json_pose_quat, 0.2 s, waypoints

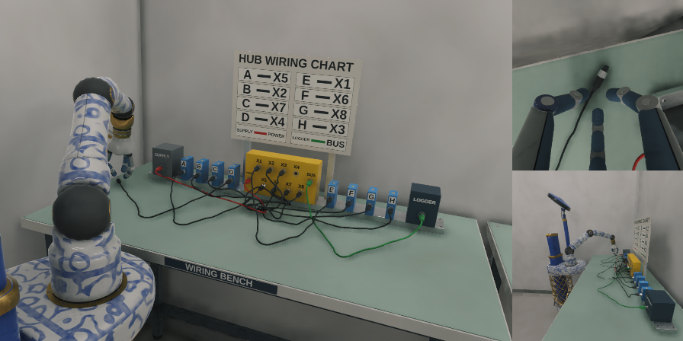R 533 456 49, 12 23 -97, 87 -50 -1, 29, tips 0 -22 147, 19 11 146, -19 11 147. Base. Camera -421 -706 545, 81 51 -31, 55 -83 6
{"arm": {"position": [0.533, 0.456, 0.049], "rotation": [0.068, -0.859, -0.496, -0.109], "gripper": 0.029, "thumb": [0.000, -0.022, 0.147], "index": [0.019, 0.011, 0.146], "middle": [-0.019, 0.011, 0.147]}, "base": [0.000, 0.000, 0.000]}

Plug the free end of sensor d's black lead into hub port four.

{"arm": {"position": [0.539, 0.466, 0.027], "rotation": [0.068, -0.859, -0.496, -0.111], "thumb": [0.000, -0.023, 0.146], "index": [0.020, 0.012, 0.147], "middle": [-0.020, 0.011, 0.147]}}
